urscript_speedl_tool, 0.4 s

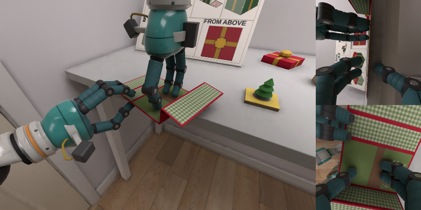R 14 154 230, 0 100 1, 50 -1 87, 41, tips 0 -30 146, 12 28 147, -12 28 147. L -69 171 239, 73 0 69, 0 100 0, 21, tips 0 20 145, 12 -18 146, -12 -19 146. Base. Head 8 38. Camera 172, 0 61 79, 100 0 0

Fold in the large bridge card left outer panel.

speedl(in_tool([0.000, 0.000, 0.000, 0.00, 0.00, 0.00]), a=5) # right
rq_move(168) # right
set_thumb([0.000, 0.000, 0.000]) # right
set_index([0.000, -0.002, 0.000]) # right
set_middle([0.000, 0.000, 0.000]) # right
speedl(in_tool([0.000, 0.000, 0.000, 0.00, 0.00, 0.00]), a=5) # left
rq_move(235) # left
set_thumb([0.000, -0.005, 0.000]) # left
set_index([0.000, 0.007, 0.000]) # left
set_middle([0.000, 0.011, 0.000]) # left
set_base([0.000, 0.000, 0.000])
set_head([0.00, 0.00])
